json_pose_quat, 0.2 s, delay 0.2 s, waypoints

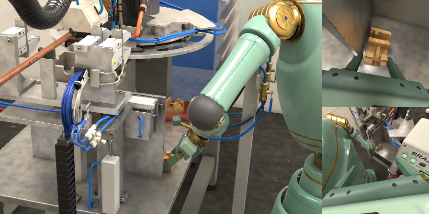R 281 -44 568, 0 76 -65, 100 6 7, 110. L 298 416 34, 44 47 -77, 72 -69 -1, 68. Camera -959 1200 904, 78 -46 -42, -50 -87 3
{"right": {"position": [0.281, -0.044, 0.568], "rotation": [0.284, -0.614, -0.669, -0.310], "gripper": 0.110}, "left": {"position": [0.298, 0.416, 0.034], "rotation": [0.139, -0.866, -0.365, -0.312], "gripper": 0.068}}

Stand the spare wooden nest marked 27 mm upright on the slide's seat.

{"right": {"rotation": [0.284, -0.614, -0.668, -0.311]}, "left": {"position": [0.301, 0.420, 0.028], "rotation": [0.136, -0.868, -0.362, -0.310]}}
